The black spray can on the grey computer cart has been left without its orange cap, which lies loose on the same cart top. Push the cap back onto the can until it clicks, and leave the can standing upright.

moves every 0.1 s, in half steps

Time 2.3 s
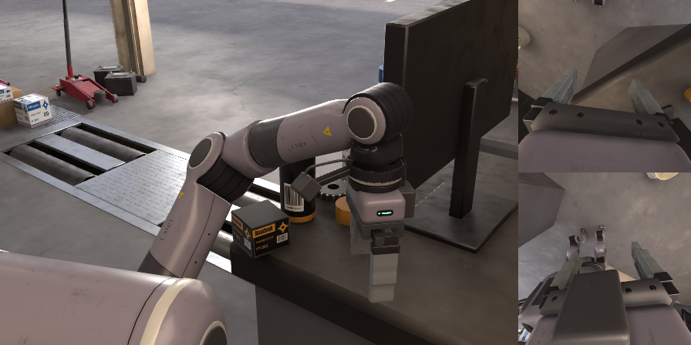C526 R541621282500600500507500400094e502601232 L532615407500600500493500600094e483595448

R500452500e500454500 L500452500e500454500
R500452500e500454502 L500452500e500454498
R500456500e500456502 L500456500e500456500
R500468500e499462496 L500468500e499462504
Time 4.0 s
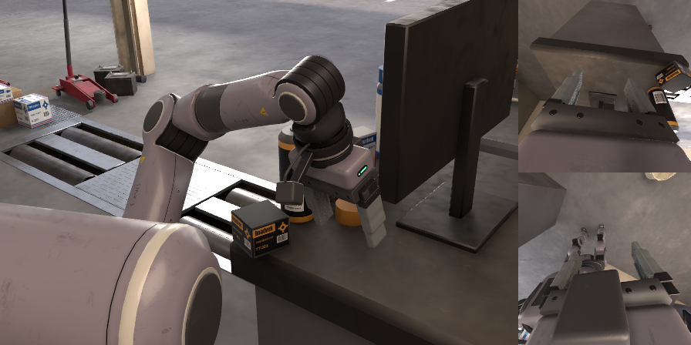C526 R541610282500600500507500400094e502588231 L526605418525595520431503572077e466582456

L489498547493430459500e473526528
L491494547490430458500e482534531
L492492550486432457500e483536529
L494492552484434455500e485540527
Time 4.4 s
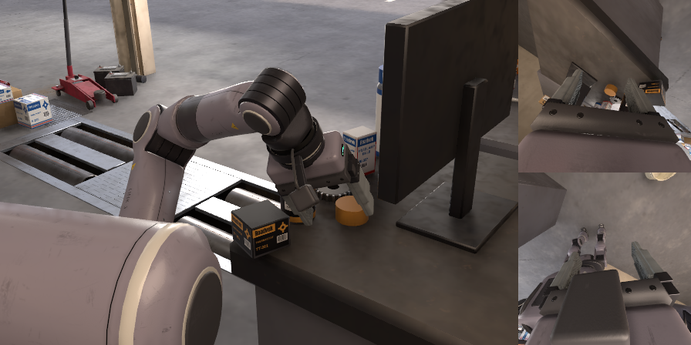C526 R541610282500600500507500400094e502588231 L524605430541585533409535524077e461589463

L496490552480436454500e485540527
L499488553478438454500e490540524
L501484556474440455500e490540522
L502484558472440454500e491540520
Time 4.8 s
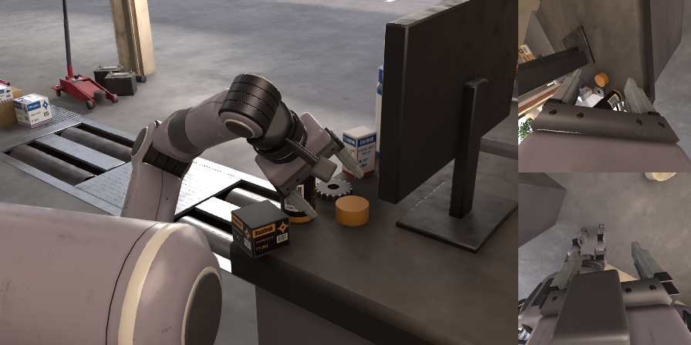C526 R541610282500600500507500400094e502588231 L524602441551575541426563476077e458598468

L504482561468442453500e491540518
L508480562466444453500e494540517
L512478562464444454500e490532514
L513478565462446454500e496528509
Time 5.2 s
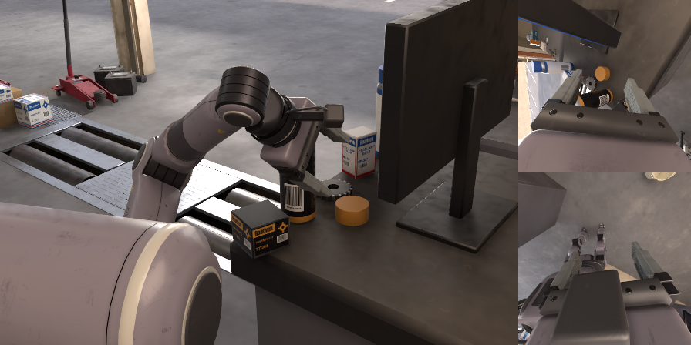C526 R541610282500600500507500400094e502588231 L525598452557568546463571440077e457605472

L515474565460446453500e498524508
L516474568459448455500
L520470571457448457500
L522470571455448456500
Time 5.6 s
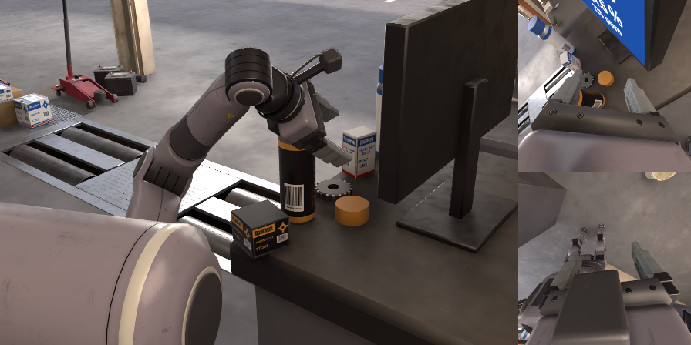C526 R541610282500600500507500400094e502588231 L528593466560563549512553416077e456609473

L526468572455450456500
L526468572454452460500
L522472561461460466500
L518478545471468474500
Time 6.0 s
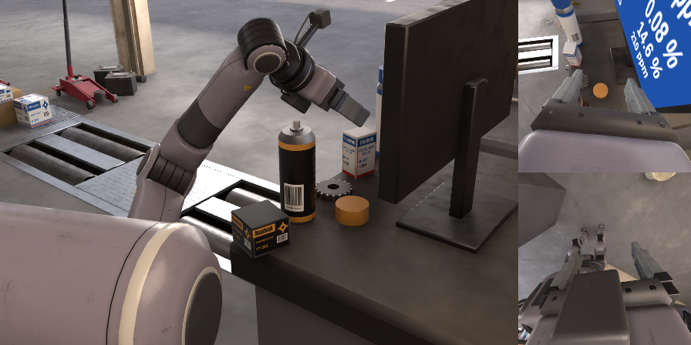C526 R541610282500600500507500400094e502588231 L534586483561562549557509418077e458608472

L511488523485482486500
hold
L500498500
hold
L500502500
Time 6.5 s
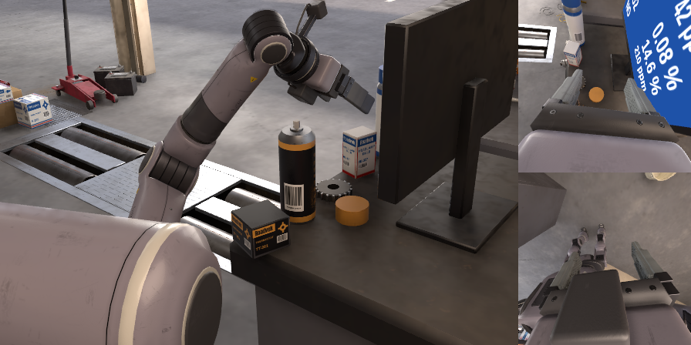C526 R541610282500600500507500400094e502588231 L535584486561562550563500423077e459607472

L502514500500492500500
L505528503500482500500
L509546504500472502500
L509558504498464501500
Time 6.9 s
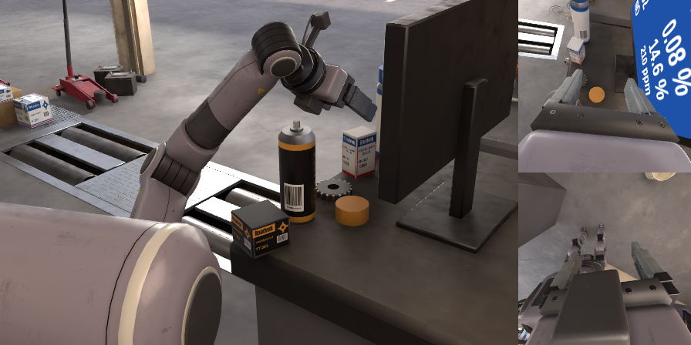C526 R541610282500600500507500400094e502588231 L536588486556562555570500428077e460608472

L512562503498462501500
L511566505498462501500e511500498
L511578507498464501500
L508592508498468501500
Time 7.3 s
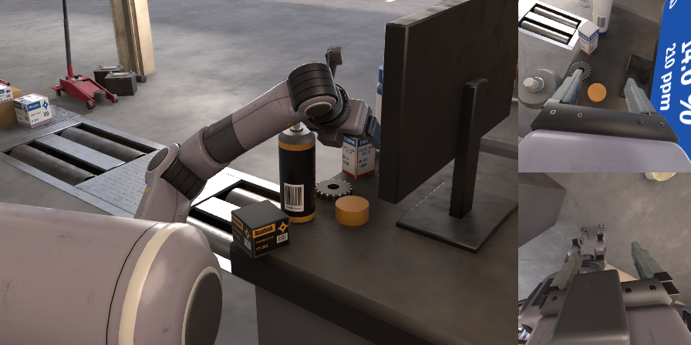C526 R541610282500600500507500400094e502588231 L539604488537563568588500453077e463609472

L505606512500482502500
L504610515500494500500
L503604515
L503594513
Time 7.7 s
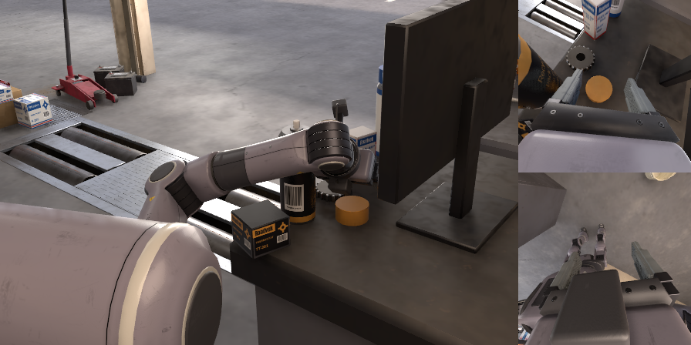C526 R541610282500600500507500400094e502588231 L540624490530564571592500461077e460618474

L502576511
L500560508
L501540506
L501526502
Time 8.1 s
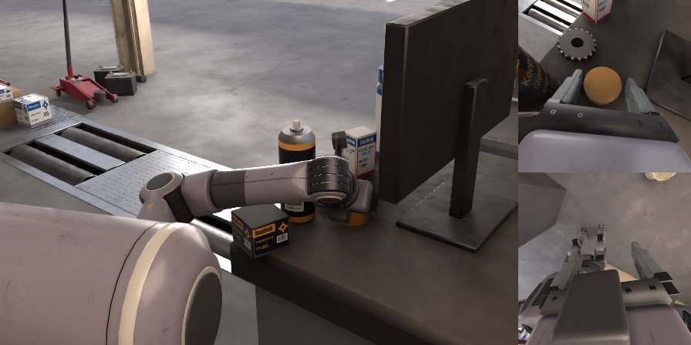C526 R541610282500600500507500400094e502588231 L540640492530564571592500461077e457623475

L502512500
hold
hold
L500502500500500500460
L500502500500500500460
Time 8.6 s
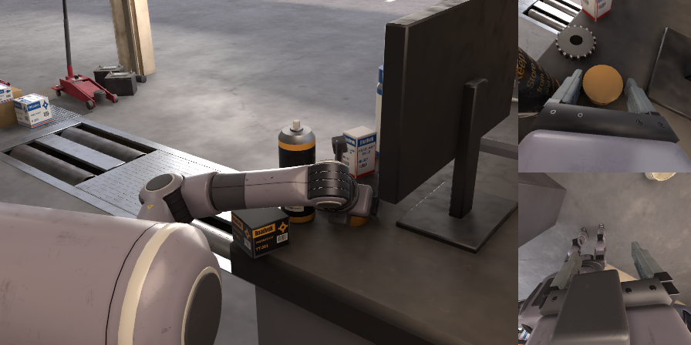C526 R541610282500600500507500400094e502588231 L540641492531563571592500461077e457623475

L500502500498500501460
L500502502498500501460
L500502502500500500490
L500502502500500500490
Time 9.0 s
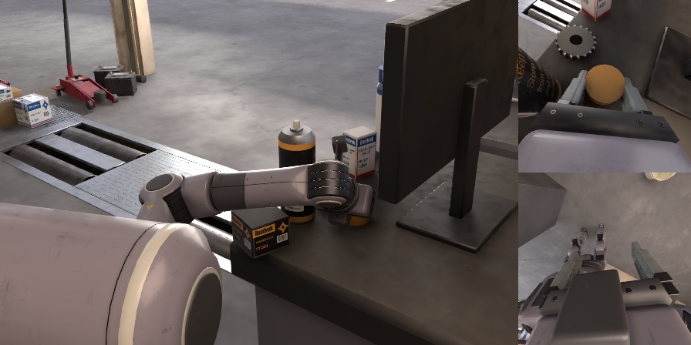C526 R541610282500600500507500400094e502588231 L540641492531564571592500460060e457624475

L500500502500500500490
L500490500498500501500
L500476498498502501500
L499450494500506500500
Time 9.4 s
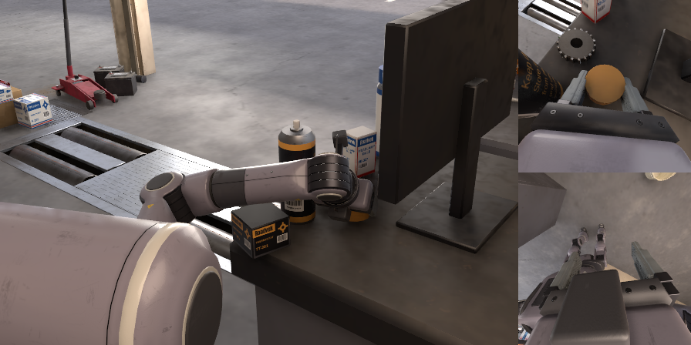C526 R541610282500600500507500400094e502588231 L540638492531565570591500459060e457623475

L497430487500510500500
L493416480500516500500
L492412473500522500500e497476497
L490410467500526500500
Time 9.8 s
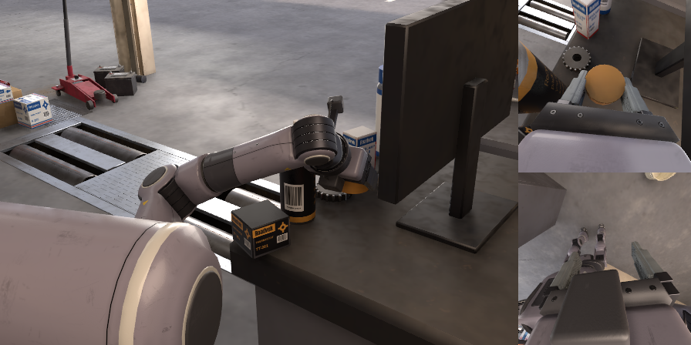C526 R541610282500600500507500400094e502588231 L539620487540565565585500448060e458619475

L489410460500528500500
L486416455500532500500
L486418455500532500500
L485420453500534500500
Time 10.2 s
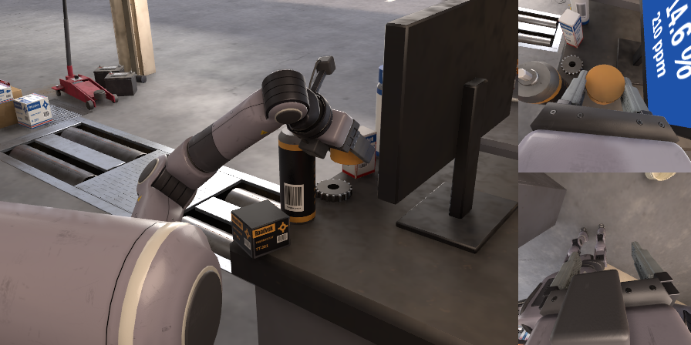C526 R541610282500600500507500400094e502588231 L536604479552565556573500432060e458614474

L485422453500532500500
L487436460500528500500
L491452471500520500500
L496474485500512500500
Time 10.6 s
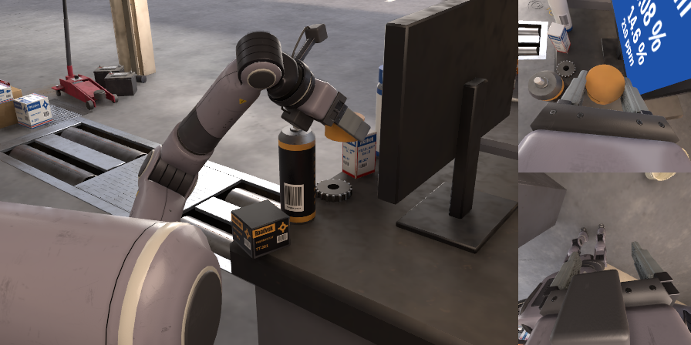C526 R541610282500600500507500400094e502588231 L533590471562564544558500418060e459609473

hold
hold
hold
L487500521500506498500
L469500542500512498500
